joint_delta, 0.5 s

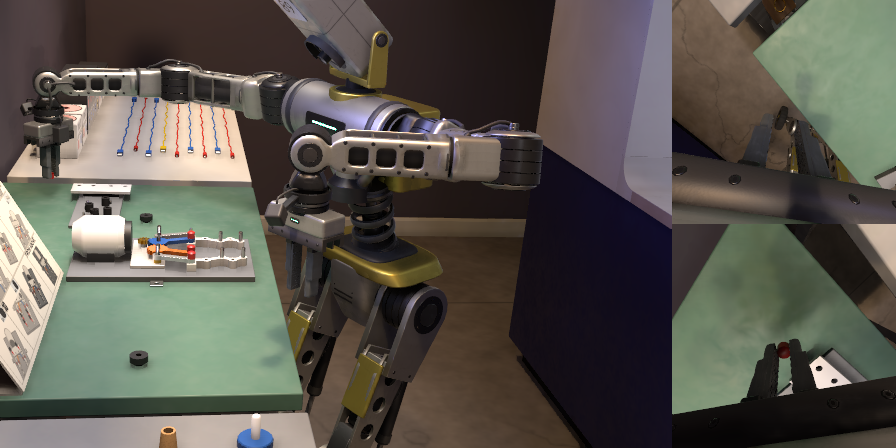R joints 79 77 -78 57 -93 90 -136, 399 -627 955, 0 0 -100, -91 -42 0, 14. L joints 122 67 -116 110 -78 89 48, 400 320 1032, 0 0 -100, 14 -99 0, 26. Torso joints 425. Base. Camera 1149 1247 1547, -62 -71 -33, -77 64 7

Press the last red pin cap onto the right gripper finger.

R503577530851518550756493 B500500500
